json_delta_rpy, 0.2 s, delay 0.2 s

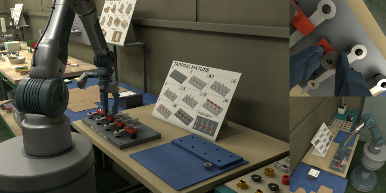R 417 249 67, -1 -1 -100, -48 88 0, 26. Base. Camera -344 -984 560, 60 75 -28, 78 -63 -3

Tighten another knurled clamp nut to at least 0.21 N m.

{"arm": {"position": {"x": 5.6, "y": -1.1, "z": -0.1}, "rotation": {"roll": 0.0, "pitch": -0.2, "yaw": -25.9}, "grip": 0.00}}
